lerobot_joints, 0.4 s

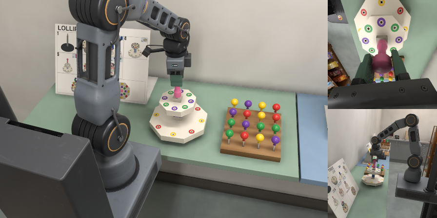R joints 13 8 122 0 50 -117, 410 -85 228, -1 0 -100, 97 24 -1, 37. Torso joints 536. Base. Camera -426 -391 894, 68 30 -67, 35 -94 -6
{"j1.pos": 13.5, "j2.pos": 8.1, "j3.pos": 121.9, "j4.pos": -0.4, "j5.pos": 50.3, "j6.pos": -117.0, "grip.pos": 39, "t1.pos": 536.3, "forward.pos": 0.0, "left.pos": 0.0, "turn_left.pos": 0.0}

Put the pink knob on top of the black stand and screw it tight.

{"j1.pos": 13.6, "j2.pos": 8.2, "j3.pos": 121.6, "j4.pos": -0.3, "j5.pos": 50.7, "j6.pos": -104.7, "grip.pos": 26, "t1.pos": 536.4, "forward.pos": 0.0, "left.pos": 0.0, "turn_left.pos": 0.0}
